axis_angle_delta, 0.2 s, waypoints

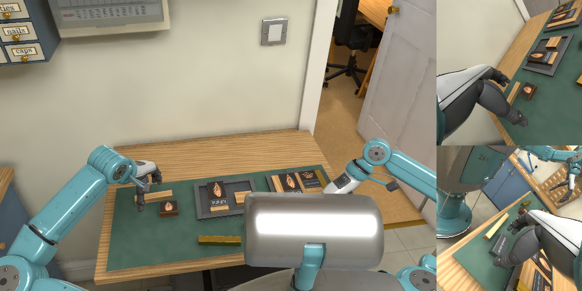R 439 -228 939, 1 0 -100, -15 99 0, 71, tips 15 4 124, 21 90 125, 4 90 125. L 520 281 1032, 0 0 -100, -90 43 0, 89, tips 15 5 125, 21 -99 126, 4 -99 125. Camera -155 171 1729, 77 -10 -63, -15 -99 -3

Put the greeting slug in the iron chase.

right position: 0.0 0.0 -0.6; rotation: -0.98 0.19 0.04 0.5; gripper: 7.1; thumb: 0.0 0.0 0.0; index: 0.0 0.0 0.0; middle: 0.0 0.0 0.0
left position: 0.0 0.0 0.0; gripper: 9.0; thumb: 0.0 0.0 0.0; index: 0.0 0.0 0.0; middle: 0.0 0.0 0.0
